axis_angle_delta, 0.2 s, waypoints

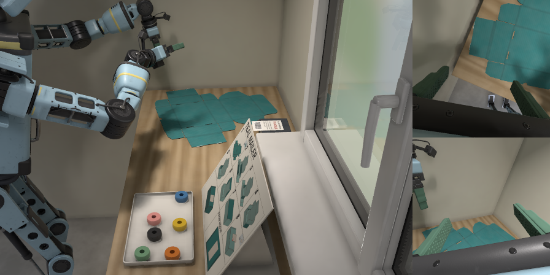R 627 116 315, 84 54 -9, 51 -71 49, 110. L 649 377 228, 21 -3 -98, -13 -99 0, 110. Base. Camera 152 -1449 876, 32 80 -51, 93 -38 -2

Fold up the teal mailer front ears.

right position: 1.2 -1.2 -1.2; rotation: 0.31 0.77 -0.56 16.9
left position: 0.0 0.0 0.0
base: 0.0 0.0 0.0
